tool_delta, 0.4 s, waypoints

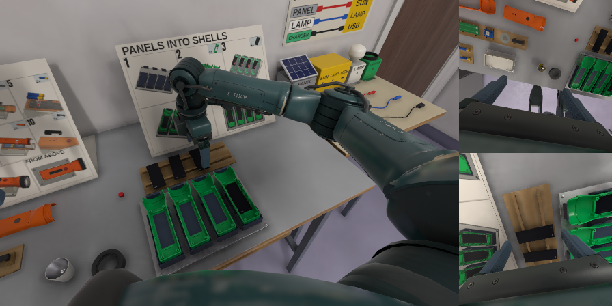R -85 425 426, 0 100 0, 45 0 -89, 99. L -344 231 126, 0 100 0, 90 0 44, 110. Base. Head -26 46. Camera 476, 0 72 70, 100 0 0

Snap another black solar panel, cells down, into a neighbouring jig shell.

R497497528501500500500 L500500500 B500500500 E500500
